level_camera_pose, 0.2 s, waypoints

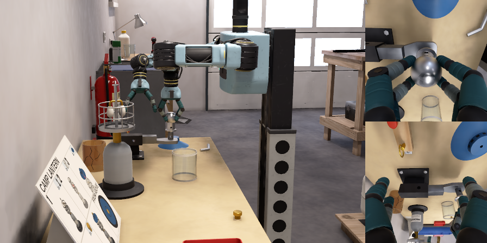R -190 437 2203, 3 91 -42, 100 0 8, 112, tips 19 -66 131, 19 66 131, -19 66 131, -19 -66 131. L -50 447 2067, -1 100 -1, 99 1 11, 30, tips 19 23 130, 19 -23 131, -19 -21 131, -19 22 130. Base. Camera 614, 0 22 98, 100 0 0
R453609801503591458600500508112t500500500i500500500m500500500r500500500 L487612767499600499599501511030t500500500i500500500m500500500r500500500 B500500500

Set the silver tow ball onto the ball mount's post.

L487612767499600501599501511015t499474488i502541475m502539477r502461477
